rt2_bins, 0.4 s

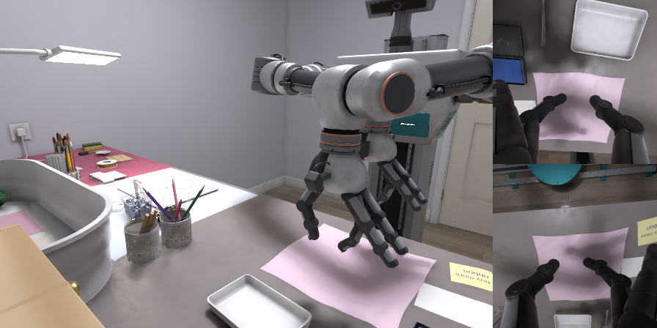R 500 106 118, 0 0 -100, 0 100 0, 37, tips 0 -34 145, 23 102 129, 0 21 147, -23 102 129. L 723 132 119, 4 0 -100, 0 -100 0, 35, tips 0 33 145, 23 -100 132, 0 -20 147, -23 -100 132. Base. Camera 1150 335 373, -71 -65 -27, -67 74 -1

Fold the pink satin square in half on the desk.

0 121 138 117 128 128 128 223 128 133 127 128 127 129 128 123 126 128 127 129 133 119 117 128 128 128 237 128 122 127 128 129 129 128 134 125 128 129 129 128 128 128
